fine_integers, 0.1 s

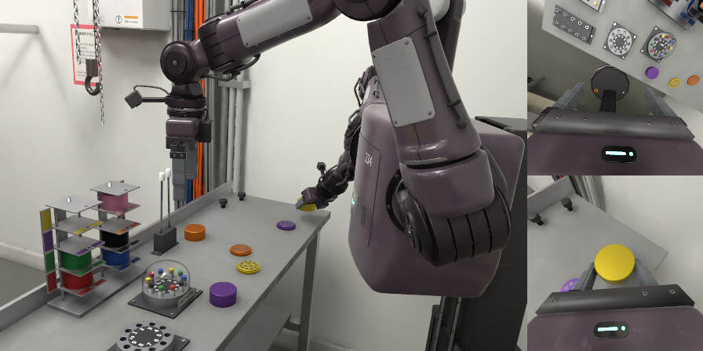R 135 -793 864, 31 -70 -64, -91 -41 0, 66. L 443 -31 1171, 0 0 -100, 0 -100 0, 110. Base. Camera 312 738 1424, -1 -96 -29, -100 -1 6
13532,-79302,86378,20921,-13544,9760,6585,44262,-3082,117120,-31387,3,40,11000,0,0,0

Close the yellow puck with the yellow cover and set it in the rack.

13590,-79307,86554,20902,-13537,9781,5619,44231,-3052,117256,-31395,3,34,11000,1,11,4
